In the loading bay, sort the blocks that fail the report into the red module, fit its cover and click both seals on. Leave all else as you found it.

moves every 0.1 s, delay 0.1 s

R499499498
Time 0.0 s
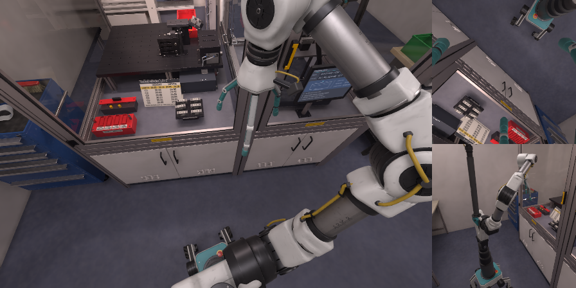C559 R518606333500600500407500462175t500404700i583548700m417548700e581576286 E477559

R499497498
R500492497e503496500
R500486497e503489499
R500478496501500500500e504481499
R499472496e503476500
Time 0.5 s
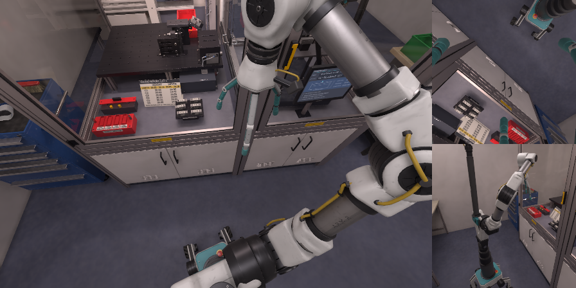C559 R518605334500600500407500462175t500404700i583548700m417548700e581576286 E477559

R499466497e501473501
R499465498e499472501
R499467499e500473502
R499470499e501474502
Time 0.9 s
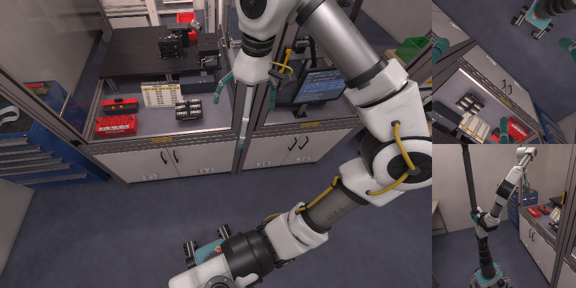C559 R516604339500600500407500462175t500404700i583548700m417548700e578575292 E477559

R499471499e502474502
R499471499e502474501
R499471499e502474502
R499472499e502474502
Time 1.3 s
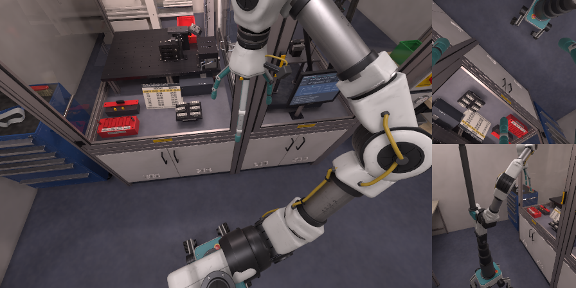C559 R514604344500600500407500462175t500404700i583548700m417548700e575574296 E477559

R499472499e502474502
R499472499e502474502
R499472498e502474502
R499472498e502474502
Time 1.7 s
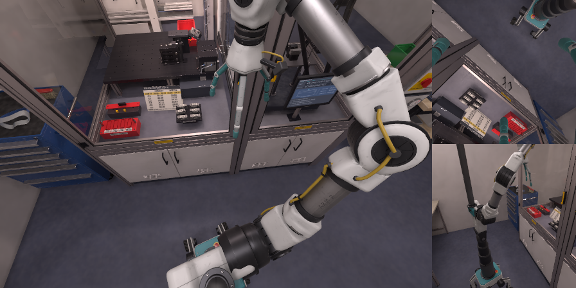C559 R513604347500600500407500462175t500404700i583548700m417548700e574574299 E477559

R499472498e502474502
R499472499500500500500e502474502
R499472499e502474502
R499473499e503474502
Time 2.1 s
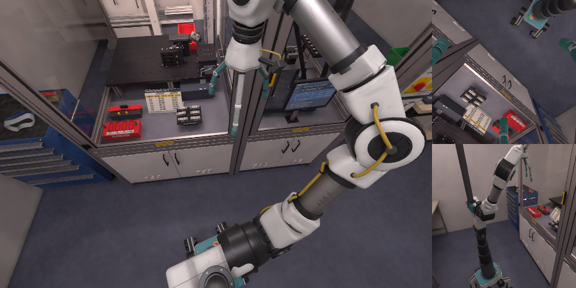C559 R512604348500600500407500462175t500404700i583548700m417548700e573574301 E477559

R498476498e505475502
R499481498e506479502
R499488498e505487502
hold
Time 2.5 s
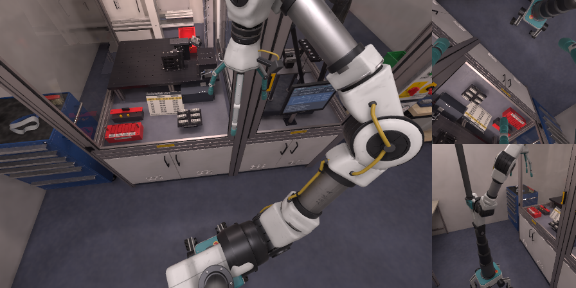C559 R511605349500600500407500462175t500404700i583548700m417548700e574576301 E477559

hold
hold
hold
hold
B498501503
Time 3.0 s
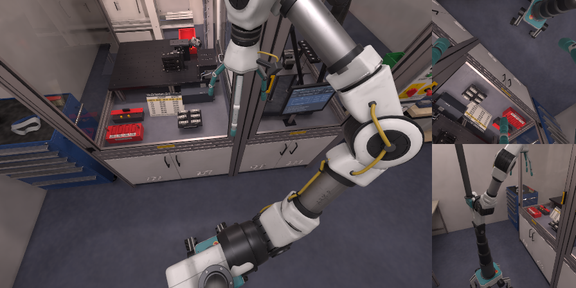C559 R512606349500600500407500462175t500404700i583548700m417548700e574576302 E477559

B493502510
B485503520
R498498495500500500500 B478505530
B471507539
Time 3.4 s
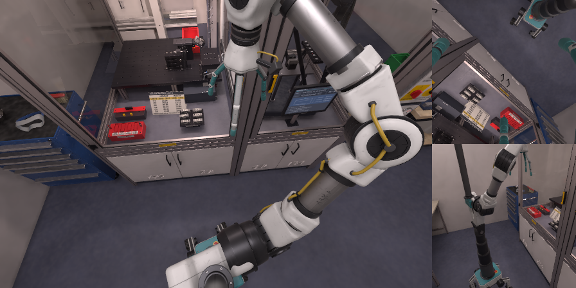C559 R511606348500600500407500462175t500404700i583548700m417548700e573576300 E477559

B464508548
B458509556
B452509563
B448510569
